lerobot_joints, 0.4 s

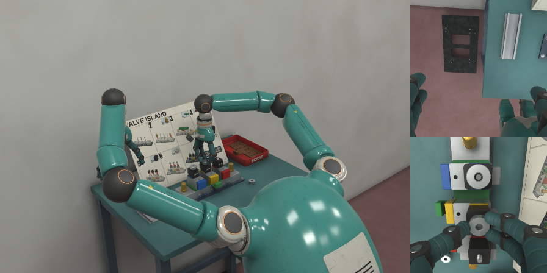R joints 147 48 -91 82 119 -93 62, 530 -39 128, -1 0 -100, 100 4 0, 16, tips 0 -18 145, 12 15 146, -12 15 146. L joints 169 86 -104 84 -61 115 -57, 470 346 261, 0 0 -100, 0 -100 0, 126, tips 0 75 145, 12 -74 147, -12 -74 147. Torso joints 321. Base. Camera -750 920 1007, 72 -54 -44, -61 -79 -3
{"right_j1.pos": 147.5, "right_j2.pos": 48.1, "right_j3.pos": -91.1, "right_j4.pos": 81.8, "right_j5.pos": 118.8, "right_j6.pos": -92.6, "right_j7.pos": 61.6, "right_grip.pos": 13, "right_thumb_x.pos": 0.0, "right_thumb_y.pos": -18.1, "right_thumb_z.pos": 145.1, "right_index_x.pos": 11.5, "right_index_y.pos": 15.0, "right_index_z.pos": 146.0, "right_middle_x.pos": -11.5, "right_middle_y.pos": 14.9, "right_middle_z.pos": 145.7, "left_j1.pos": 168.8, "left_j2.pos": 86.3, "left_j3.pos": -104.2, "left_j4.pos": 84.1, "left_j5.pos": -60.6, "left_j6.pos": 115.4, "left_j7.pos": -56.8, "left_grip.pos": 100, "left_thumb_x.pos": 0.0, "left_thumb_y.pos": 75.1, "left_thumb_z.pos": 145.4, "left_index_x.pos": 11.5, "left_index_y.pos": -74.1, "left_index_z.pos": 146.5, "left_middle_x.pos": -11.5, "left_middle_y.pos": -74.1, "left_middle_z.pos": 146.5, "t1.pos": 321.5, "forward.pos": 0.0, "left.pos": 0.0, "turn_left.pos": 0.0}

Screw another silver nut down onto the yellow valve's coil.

{"right_j1.pos": 151.5, "right_j2.pos": 47.8, "right_j3.pos": -97.5, "right_j4.pos": 81.6, "right_j5.pos": 122.8, "right_j6.pos": -89.2, "right_j7.pos": 108.8, "right_grip.pos": 1, "right_thumb_x.pos": 0.0, "right_thumb_y.pos": -2.1, "right_thumb_z.pos": 138.2, "right_index_x.pos": 11.5, "right_index_y.pos": 3.5, "right_index_z.pos": 142.1, "right_middle_x.pos": -11.5, "right_middle_y.pos": 5.4, "right_middle_z.pos": 142.0, "left_j1.pos": 168.8, "left_j2.pos": 86.3, "left_j3.pos": -104.2, "left_j4.pos": 84.0, "left_j5.pos": -60.7, "left_j6.pos": 115.4, "left_j7.pos": -56.9, "left_grip.pos": 100, "left_thumb_x.pos": 0.0, "left_thumb_y.pos": 75.1, "left_thumb_z.pos": 145.4, "left_index_x.pos": 11.5, "left_index_y.pos": -74.1, "left_index_z.pos": 146.5, "left_middle_x.pos": -11.5, "left_middle_y.pos": -74.1, "left_middle_z.pos": 146.5, "t1.pos": 321.5, "forward.pos": 0.1, "left.pos": 0.0, "turn_left.pos": 0.0}
